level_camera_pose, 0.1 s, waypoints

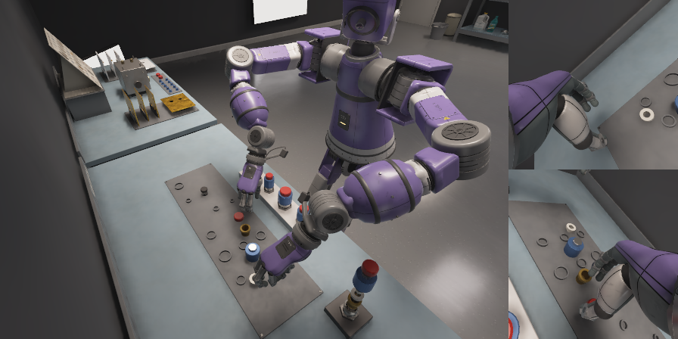R -16 691 639, 1 100 1, -45 2 -89, 49, tips 14 14 124, 24 79 126, 6 79 126, -10 40 66. L 41 627 343, 0 100 -1, 92 0 40, 50, tips 15 -14 125, 24 -79 126, 6 -79 126, -10 -40 66. Base. Camera 789, -1 65 76, 100 2 0
R496673410501600501455502411049t500500500i500500500m500500500r500500500 L510657336500600499592500540050t500500500i500500500m500500500r500500500 B500500500

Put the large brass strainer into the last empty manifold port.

R490681397500600501452501412049r500500499 Lr500499500 B499500500
